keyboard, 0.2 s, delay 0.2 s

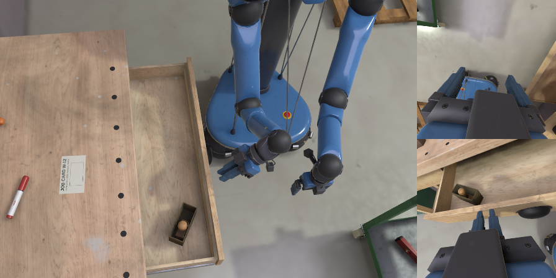R 149 1254 459, -72 64 -28, -23 16 96, 14. L 460 1343 448, 0 100 0, -99 0 -15, 94. Camera 1399, 7 90 42, 100 -8 0

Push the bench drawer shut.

R> d8 f40 w9 i1 q2 j2
